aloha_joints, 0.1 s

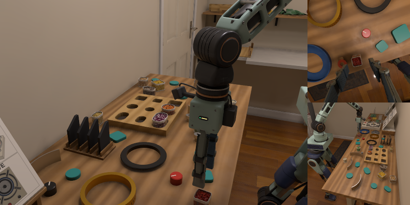R joints -53 38 -7 87 5 55 56, 400 415 110, 0 0 -100, -20 -98 0, 63. Torso joints 406. Base. Camera 387 924 496, 23 -88 -41, -97 -26 0
[-0.931, 0.670, -0.128, 1.514, 0.094, 0.964, 0.983, 0.45, 0.406, 0.000, 0.000, 0.000]

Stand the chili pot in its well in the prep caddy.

[-0.929, 0.683, -0.124, 1.527, 0.098, 0.934, 0.979, 0.45, 0.406, 0.000, 0.000, 0.000]
